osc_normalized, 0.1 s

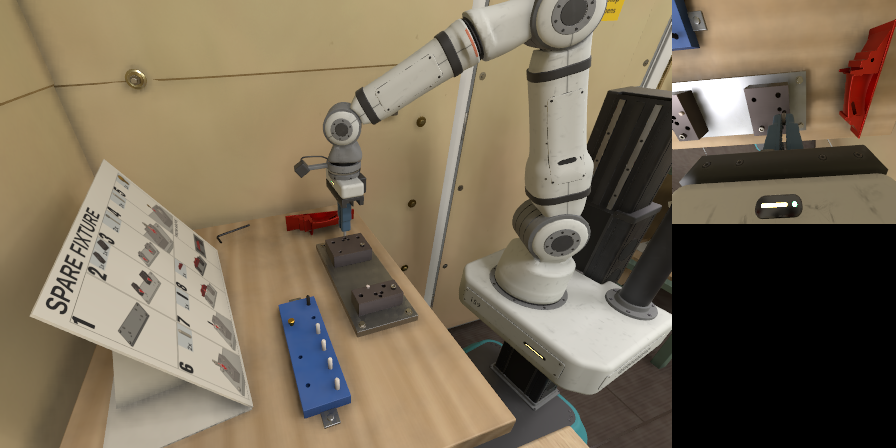R 429 -232 84, 0 0 -100, -16 -99 0, 5. Camera 722 318 473, -38 -76 -53, -89 46 -2

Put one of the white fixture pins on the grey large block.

[0.000, 0.005, -0.021, 0.000, 0.000, 0.000, 0.99]
